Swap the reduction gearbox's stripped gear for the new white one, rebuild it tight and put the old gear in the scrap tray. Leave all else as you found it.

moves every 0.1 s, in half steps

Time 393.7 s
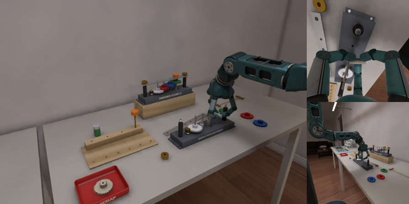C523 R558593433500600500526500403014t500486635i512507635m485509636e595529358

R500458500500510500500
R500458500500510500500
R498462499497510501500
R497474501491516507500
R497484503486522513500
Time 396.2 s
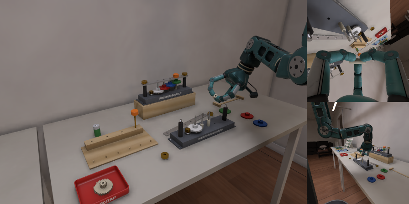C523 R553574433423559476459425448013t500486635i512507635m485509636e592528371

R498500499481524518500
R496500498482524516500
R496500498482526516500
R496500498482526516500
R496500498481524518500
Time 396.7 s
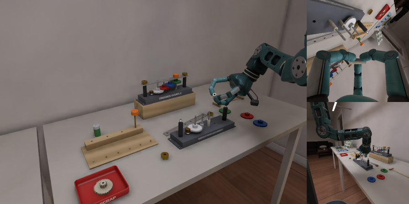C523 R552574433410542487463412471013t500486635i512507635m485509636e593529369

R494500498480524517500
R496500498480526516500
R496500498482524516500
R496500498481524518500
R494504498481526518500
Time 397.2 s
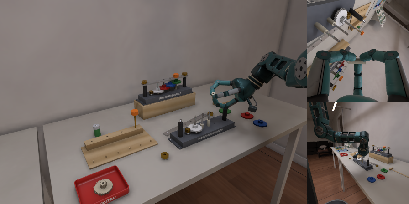C523 R550573433404527501473404493013t500486635i512507635m485509636e593529366

R496506498482526516500
R496508498482524516500
R494508498482524516500
R494508498482526516500
R494508498481526518500
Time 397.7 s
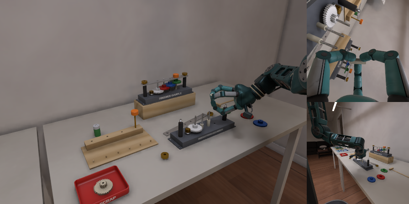C523 R549575433404513523491402517013t500486635i512507635m485509636e592529361

R494510498481526518500
R494510498482524516500
R496512498483522514500
R498508499489514511500
R500502500496506505500
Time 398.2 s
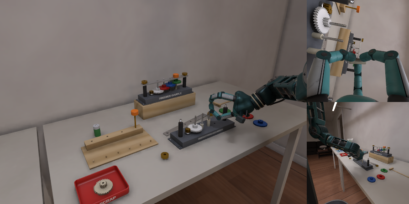C523 R548577433409504541510406532013t500486635i512507635m485509636e591529357

hold
hold
hold
R496506498493510506500
R494512498484520513500
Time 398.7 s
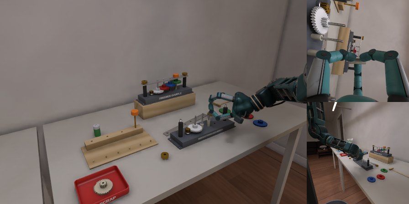C523 R548578433411503546515407535013t500486635i512507635m485509636e591529356

R493516497480524517500
R493516497482524516500
R496510498489516511500
hold
hold
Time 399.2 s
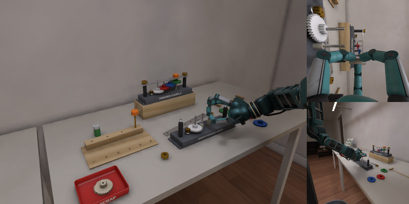C523 R547580433418500558529414541013t500486635i511507635m485509636e591528353

R502504501
R500506500
R500506500
R500506500
R502504501
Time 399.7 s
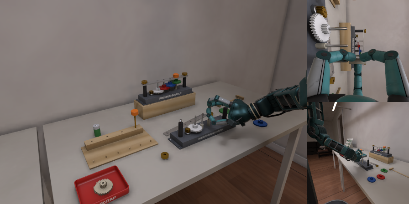C523 R547582433418500558529414541013t500486635i511507635m485509636e591528354

hold
R500500500
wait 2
R500502500
hold
R500504500
R500504500
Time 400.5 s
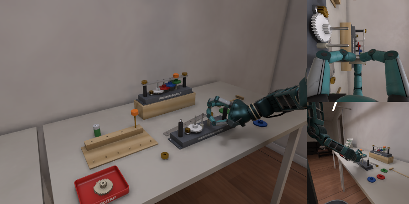C523 R547582433418500558529414541013t500486635i511507635m485509636e591528354

R500504500
R500504500
R500504500
R500504500
hold
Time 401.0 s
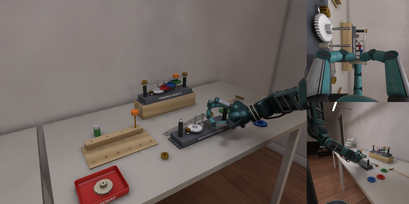C523 R547584433418500558529414541013t500486635i511507635m485509636e591529355

hold
hold
R500504500
R500508500
R500510500
R500510500
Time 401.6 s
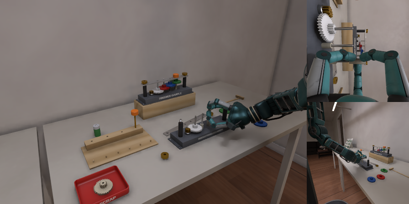C523 R547585433418500558529414541013t500486635i511507635m485509636e591529356

hold
hold
hold
Ri499499499m504498498
Rt500498500i502501500m501499499
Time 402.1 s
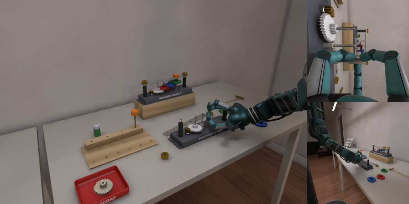C523 R547586433418500558529414541013t500486635i512507635m485509636e592529357

Rt500495501i505503501m498501500
Rt500494501i506503501m498501500
Rt500495501i505503501m498501500
hold
Rt500499500i501500500
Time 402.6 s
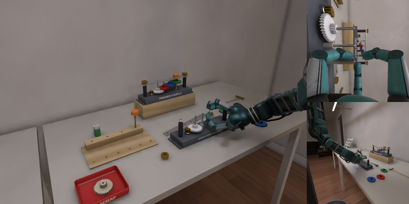C523 R547586433418500558529414541025t500479636i518510636m483510636e592529357

hold
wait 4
R499494497
R498488495
R498480495
R499474497
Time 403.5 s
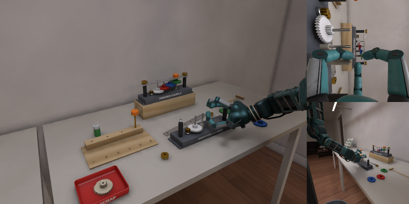C523 R547583432418500558529414541025t500479636i518510636m482510636e591528354

R501470498
R502472496501498498500
R503478499507490490500
R503484503510480482500
R502486505512476477500
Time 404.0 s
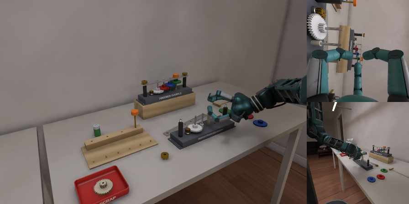C523 R547577432413506549516409539025t500479636i518510636m482510636e591528351

R502488505513476475500
R501488503512476477500
R501490503512476477500
R501492503513476475500
R501494503513476475500
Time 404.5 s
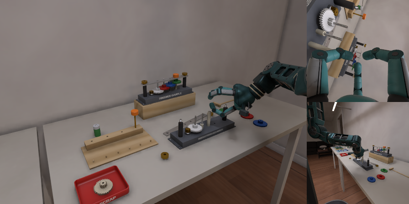C523 R547574432407522531487405528025t500479636i518510636m482510636e592529355

R501494503512476477500
R501494503512476477500
R501494503512476477500
R501496503513476475500
R499496502513476475500
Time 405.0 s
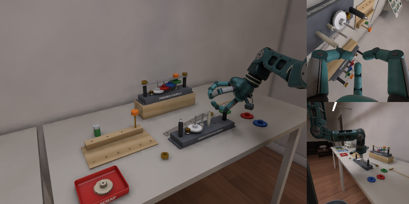C523 R548574432409538515464408513025t500479636i518510636m482510636e592529360

R499498502513476475500
R499500502512476477500
R500500504512476477500
R501502503513476475500
R500502500513476475500
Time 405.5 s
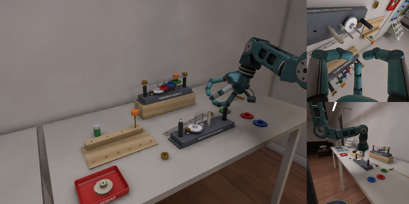C523 R548575432419559500441420490025t500479636i518510636m482510636e592529365

R499502502512476477500
R497500501510476476500i501500500m499501500
R498502499511476474500
R499502502513476475500t500497500i502501500m497502500
R499502502512476477500t500494500i505503500m495503500
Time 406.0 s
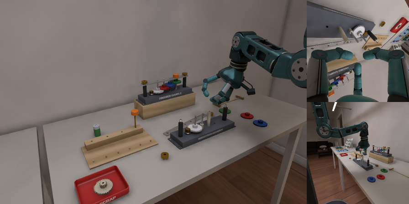C523 R548575432436577491430437466028t500478636i519511636m480511636e591529368

R499502502512476477500t500497500i502501500m498501500
R500504500513476475500t500494500i506503500m495503500
R498504499513476475500t500498500i502501500m498501500
R497504501512476477500t500493501i506504501m494504501
R497504501512476477500t500499500i502501500m498501500
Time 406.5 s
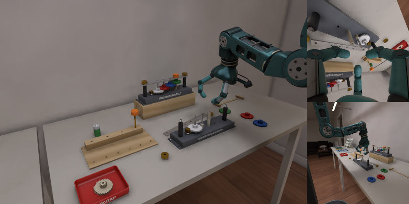C523 R549577433458590488428459444043t500470637i526515636m474515637e589529371

R498506499513476475500t500495502i506503503m494503503
R498504499513476475500i503502502m497502502
R498504499512476477500t500493507i508504509m492504509
R500502500512476477500t500495508i503502503m497502503
R498502499512476477500t500493509i506503509m494503508
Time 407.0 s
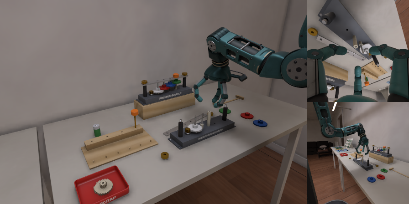C523 R549578433482598493437482425059t500462645i532519643m468519643e587528371

R498502499513476475500t500498503i500500501m500500501
R498502499513476475500t500497504i504503507m495503507
R498502499511478479500t500493505i508505506m492505506
R498502499505486487500t500487504i513507505m487507505
Rt500484502i512507502m488507502
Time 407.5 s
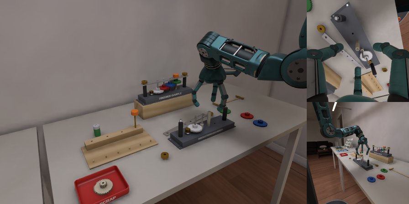C523 R549579433500600500449500414085t500450652i544525652m456526652e586528370

hold
R500500500500500500500
Ri502501500
R500500500
Rt500496501i504502501m496502501
Rt500488502i511506502m489506502
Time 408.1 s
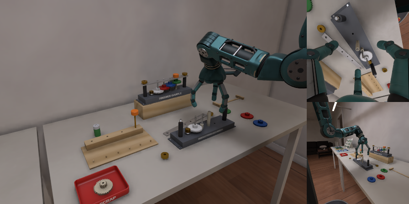C523 R549579433500600500449500414105t500439653i552530653m448530653e586528370

Rt500482502i518510501m482510501
Rt500483500i518510499m482510499
Rt500486498i512507498
hold
hold
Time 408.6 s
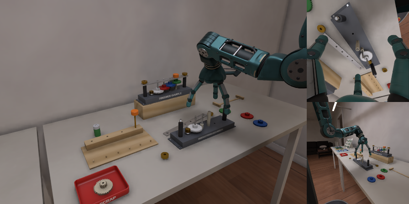C523 R549579433500600500449500414148t500417653i572542653m428542653e586528370

hold
R500502500t500506500i497498500m502499500
R502504501t500514500i492496500m507496500
R502504501i489494500m510494500
R500504500t500509500i490494500m509495500
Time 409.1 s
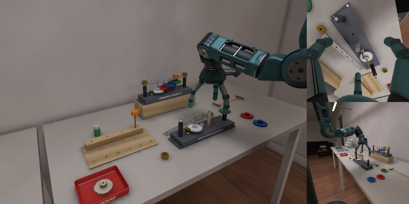C523 R550579433500600500449500414128t500429652i563536653m436537653e586528370

R500504500t500505500i490494500m509495500
R500504500t500504500i490494500m509495500
R500506500t500504500i490494500m509495500
R500506500t500506500i490494500m509495500
R500506500t500508500i490494500m509495500
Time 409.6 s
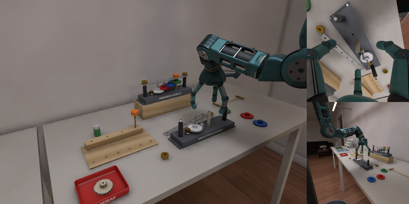C523 R550581433500600500449500414104t500436653i550529653m448530653e586528370

R501504498t500508500i490494500m509495500
R501504498t500508500i490494500m510494500
R500504500t500508500i490494500m510494500
R500506500t500508500i490494500m510494500
R500506500t500509500i489494500m511494500
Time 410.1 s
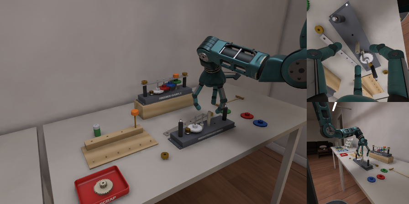C523 R550582432500600500449500414073t500449653i535520653m463522653e586528370

R500506500t500512500i489494500m511494500
R500508500t500512500i489494500m511493500
R500510500t500512500i490494500m511493500
R500508500t500513500i495497500m506497500
R500504500t500513500i497498500m506497500
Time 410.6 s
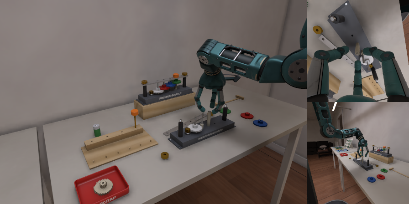C523 R550584433500600500449500414036t500470653i520511653m478513653e586528370

Rt500507500i498499499m503498499
Rt500510495i484491492m517490492
Rt500503500i499500500m501499500
R500502500t500506498i494497497m507496497
R502510501t500515494i486492491m515491491
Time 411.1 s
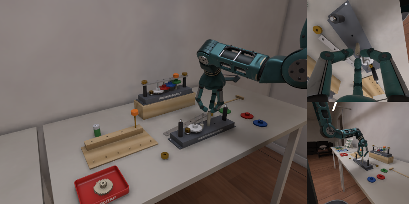C523 R550585433500600500449500414015t500481651i512507649m488507650e586528370

R502516501t500498501i504502502m496502501
R500520500t500495503i510506505m490506504
R501522498m488507506
R502524496i513507507m488507507
Ri515509508m486508508
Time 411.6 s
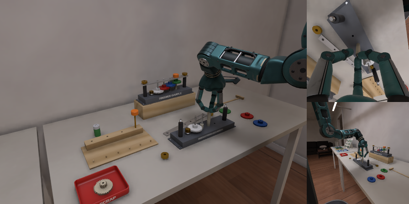C523 R550586433499600501449500414010t500479652i508505646m492505646e586528370

R501522498499500497500i517510509m483510509
Ri520511510m481511510
Ri522513511m489506505
Ri524514512m502499499
R502512496i526515512m506497497
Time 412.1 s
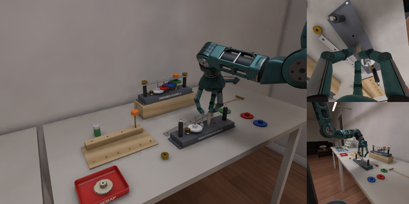C523 R549586433500600501449501414023t500479652i510506646m476514655e586528370

R502502496t500498500i529517512m504498497
R502496494i530517511
R500484500i506504501
Ri488493496
R503494499i484491495
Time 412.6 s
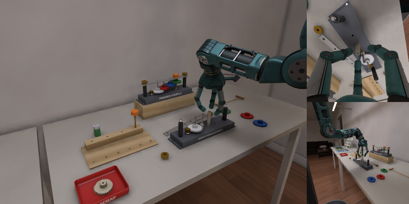C523 R550584433500600500449501414035t500477652i528516655m480512652e586529370

hold
Ri495497498
hold
hold
R500504500
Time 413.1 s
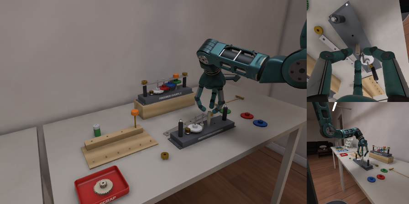C523 R550584433500600500449501414030t500477652i520512653m480512652e586528370

R500510500
R500512500
R500512500
R500512500
R500512500
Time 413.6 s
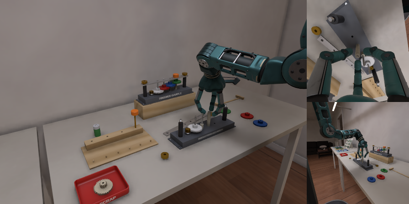C523 R550587433500600500449501414030t500477652i520512653m480512652e586528370

R500512500
R500510500
hold
R500502500
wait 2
R500500500t500502500i497498500m502499500
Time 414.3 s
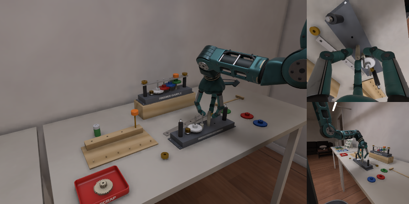C523 R550589433500600500449501414030t500477652i520512653m480512652e586528370

Rt500504500i495497500m504498500
Rt500504500
Rt500504500i495497500m504498500
Rt500504500i495497500m504498500
Rt500504500i495497500m504498500
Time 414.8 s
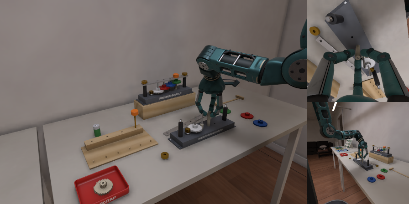C523 R550589433500600500449501414016t500484652i513508653m485508652e586528370

Rt500504500i495497499m504498500
Rt500504500i495497499m504498500
Rt500504500i495497500m504498500
Rt500502499i497498498m503499498
Rt500505497i493496495m507496496
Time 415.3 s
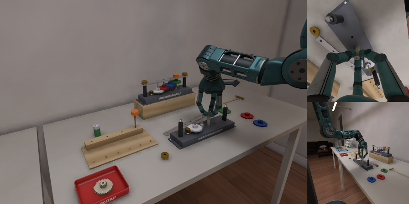C523 R550589433500600500449501414009t500486653i510506653m488507653e586528370

Rt500509495i489493492m511493493
Ri488493493
hold
Ri489494494
hold
Rt500509495
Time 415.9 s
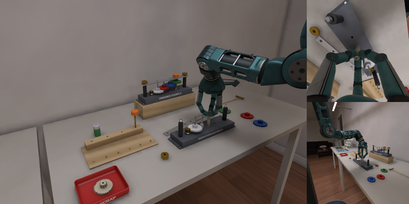C523 R550589433500600500449501414007t500487652i509505652m489506652e586528370

hold
hold
hold
R500494500
R500488500
R500486500
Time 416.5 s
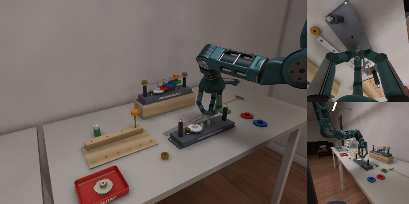C523 R550588433500600500449501414007t500487652i509505652m489506652e586528370

R500488500
R500492500
hold
hold
hold
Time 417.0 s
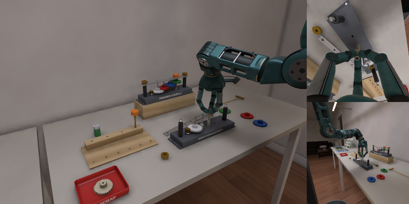C523 R550586433500600500449501414007t500487652i509505652m489506652e586528370

R500486500
R500470500
R500464500
R500468500
R503474503
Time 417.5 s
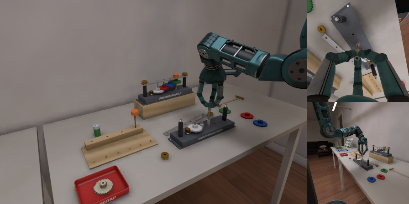C523 R550578433500600501449501414007t500487652i509505652m489506652e586528370

R508482506
R516492509i490493494m510493494
R521500511i490493494m510493494
R525502513i490493494m510493494
R525504513i490493494m510493494
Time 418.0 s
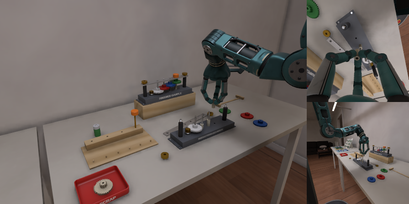C523 R555577436500600500449500414007t500487652i509505652m489506652e587528370

R519512510i490493494m510493494
R515524506i490493494m510493494
R507534503i490493494m510493494
R502540501i490493494m510493494
R500540500i490493494m509493494
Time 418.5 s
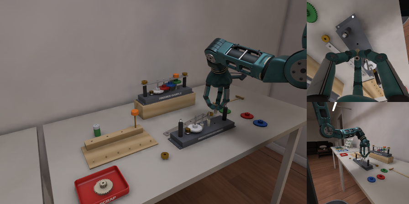C523 R557585437500600500449500414007t500487652i509505652m489506652e588529369

R500540500i490493494m509493494
R500540500i490493494m509493494
R501538498i490493494m509493495
R500522500i490492494m509493495
Ri491492494m509493495
